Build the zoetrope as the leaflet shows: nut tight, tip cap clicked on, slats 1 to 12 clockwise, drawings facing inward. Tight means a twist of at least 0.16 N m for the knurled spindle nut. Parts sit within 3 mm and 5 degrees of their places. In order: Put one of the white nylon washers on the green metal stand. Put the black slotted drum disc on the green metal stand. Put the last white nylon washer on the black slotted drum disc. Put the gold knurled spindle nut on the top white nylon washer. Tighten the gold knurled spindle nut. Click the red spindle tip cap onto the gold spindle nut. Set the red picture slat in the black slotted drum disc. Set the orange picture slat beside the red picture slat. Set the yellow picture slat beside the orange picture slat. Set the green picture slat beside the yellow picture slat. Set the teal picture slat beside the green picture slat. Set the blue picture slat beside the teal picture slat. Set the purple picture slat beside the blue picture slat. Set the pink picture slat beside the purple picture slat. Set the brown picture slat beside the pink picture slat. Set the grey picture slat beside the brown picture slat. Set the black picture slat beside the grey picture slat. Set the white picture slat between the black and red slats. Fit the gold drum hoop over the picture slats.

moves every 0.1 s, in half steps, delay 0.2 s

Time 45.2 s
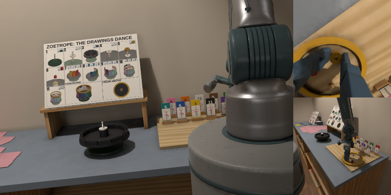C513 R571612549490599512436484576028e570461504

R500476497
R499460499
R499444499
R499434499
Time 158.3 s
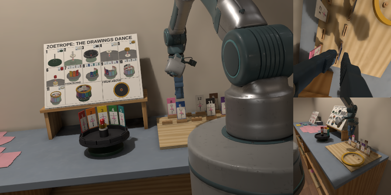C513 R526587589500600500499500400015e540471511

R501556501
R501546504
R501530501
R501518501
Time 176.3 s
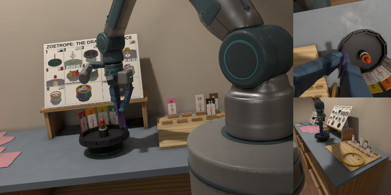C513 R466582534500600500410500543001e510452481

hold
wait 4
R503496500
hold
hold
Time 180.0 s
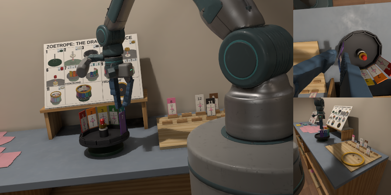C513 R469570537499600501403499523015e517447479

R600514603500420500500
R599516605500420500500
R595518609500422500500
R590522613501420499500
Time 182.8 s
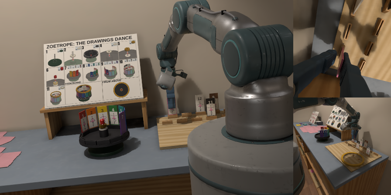C513 R517601610500600500498500400015e536502523

hold
hold
hold
hold
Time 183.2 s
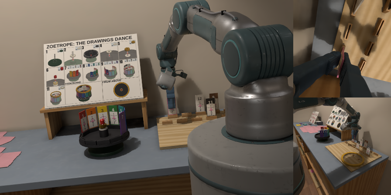C513 R517601610500600500498500400001e536502523

hold
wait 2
R503496494
hold
hold
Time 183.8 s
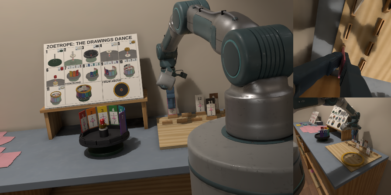C513 R517601610500600500498500400001e536502523

hold
R501492496
R501486496
R501482496
R501480496
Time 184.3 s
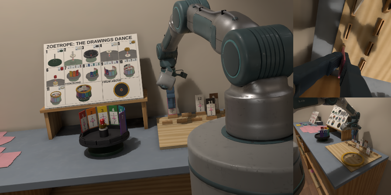C513 R517600610500600500498500400001e536501523

R501476496
R501472496
R503460497
R503446497
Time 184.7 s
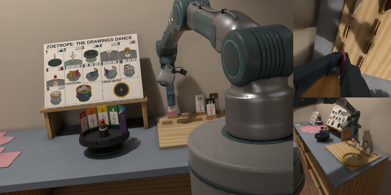C513 R517596610500600500498500400001e536499522

R503422497
R501410499
R501418499
R501438496
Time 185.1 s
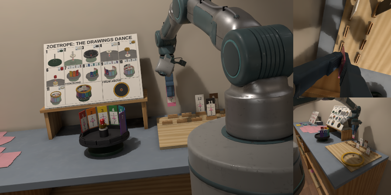C513 R517582610500600500498500400001e536492520

R501464496
hold
hold
hold
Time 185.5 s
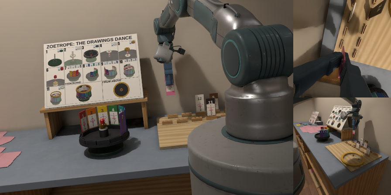C513 R517574610500600500498500400001e537488519

R500482494500508500500
R494462489500520500500
R482434470500542500500
R469416449500562500500
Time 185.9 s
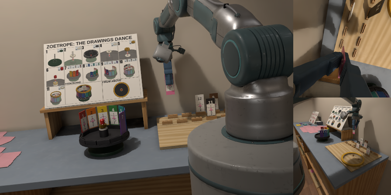C513 R517571609500600500492500400001e536487518

R452416424501578501500
R436436402500584500500
R427464390500582500500
R422484385499576501500
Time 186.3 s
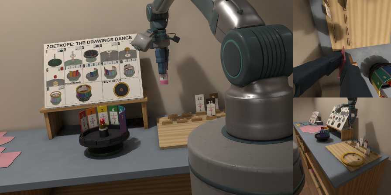C513 R507556595500600501444501417001e533467506

R424496384499574501500
R424496384499572501500
R424496384499572501500
R422496383499572501500
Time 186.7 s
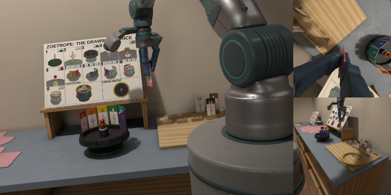C513 R491555572500600501409501458001e527453491

R424498381499574501500
R422498383500574500500
R424496384500574500500
R425500385499574501500
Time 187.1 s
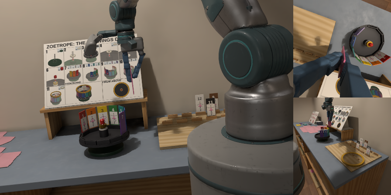C513 R475555548500600501400500510001e521445478

R434524400500578503500
R448554419499580501500
R472584452499574501500
R490596482500562500500
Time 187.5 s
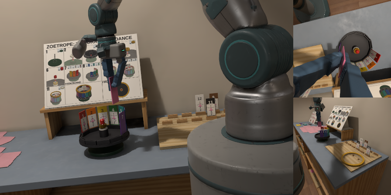C513 R461560527500600500421500561001e515443470

R501590496500538500500
R503574497501518501500
R503550497
R501528499
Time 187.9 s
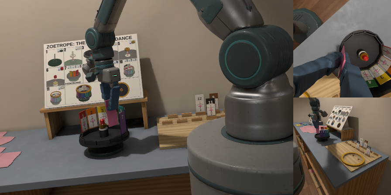C513 R460579525500600500443501582001e508450475

R501512499
hold
hold
hold
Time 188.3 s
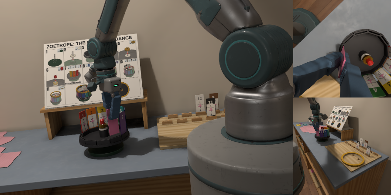C513 R460583525500600500443500582001e507452477

hold
hold
R503498500
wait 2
R501496499
hold
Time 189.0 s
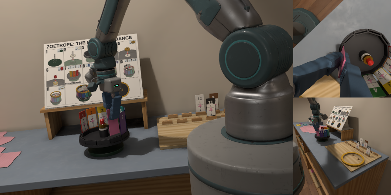C513 R460583526500600500443500582001e507452477

hold
R500502497
R500506497
R500508497
R500508497
R503512497
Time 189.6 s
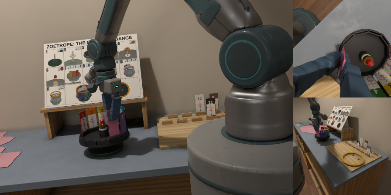C513 R459585525500600500443500582001e506453477

R503514497
R501508499
R501502499500502500500
R501498499
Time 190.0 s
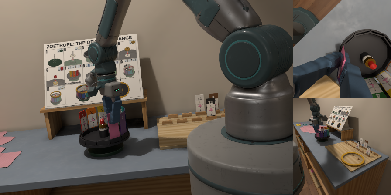C513 R459588525500600500443500582001e505454478

hold
hold
R501502499
R501508499
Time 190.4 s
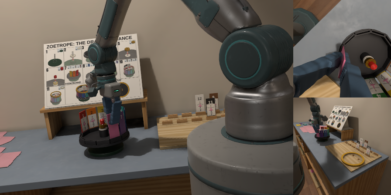C513 R459588525500600500444500583001e505454478

R501510499
R501508499500500500514
R501502499500500500509
hold
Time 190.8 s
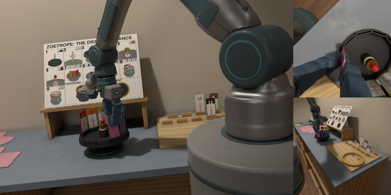C513 R459590525500600500444500583001e504455479

hold
R501494499
R500480500
R499460501
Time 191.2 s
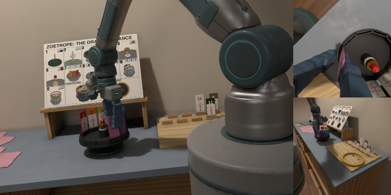C513 R459590525500600500444500583015e504455479

R500430500500496500500
R506406503500488500500
R531404523500460500500
R561422544500434500500
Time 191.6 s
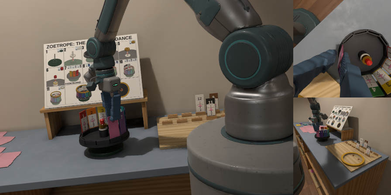C513 R459577526500600500441500581015e509449475

R590460565500422500500
R606490578500426500500
R614510584499428499500
R613512585500430500500
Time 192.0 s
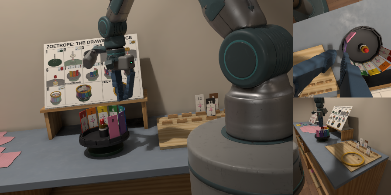C513 R475568538500600500410500543015e519445477

R614512584500430500500
R614510584500430500500
R614512584501428499500
R614514584501428499500
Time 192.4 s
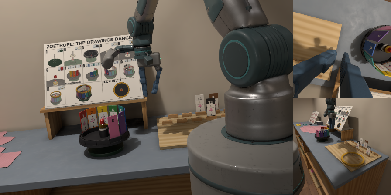C513 R498571556499600500400499493015e529448487

R614516584501430499500
R613516585501430499500
R613520585501430499500
R613520585501428499500
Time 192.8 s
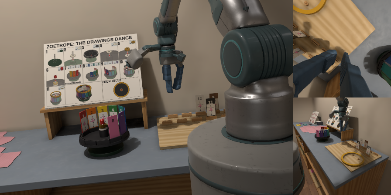C513 R521574574499600500416499445015e539455498

R613524582501428499500
R610524582501430499500
R607524579501434499500
R599522574501438499500
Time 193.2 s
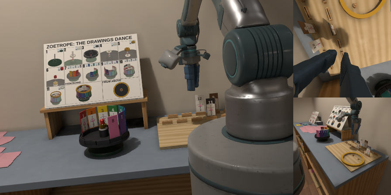C513 R544579592499600500454499411015e550467510

R583518561501448499500
R565514548501458499500
R542508531501472499500
R524504518501484499500
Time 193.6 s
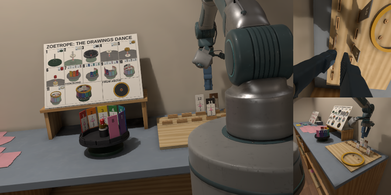C513 R562583606499600499491499400015e560482518

R510500507501492499500
hold
hold
hold
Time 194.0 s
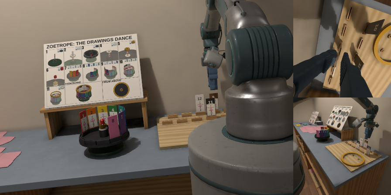C513 R566584608500600499499499400015e561486520

hold
hold
R497498497
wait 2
R499496499
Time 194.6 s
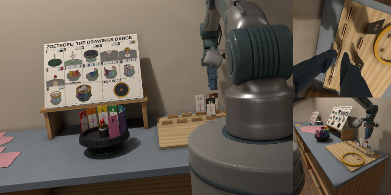C513 R565584608500600500499500400015e561486520

hold
R500498497
R501508499
R501520499
R500540500
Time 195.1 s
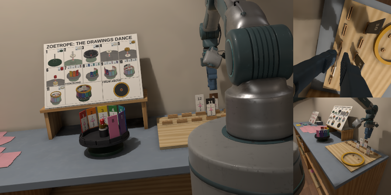C513 R565585608500600500499500400015e561486520

R500554500
R501556501
R500548503503500500500
R500532503
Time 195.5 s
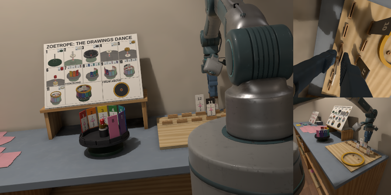C513 R565595609500600499499499400015e561492522

R500518500
R500506500
R500502497
hold
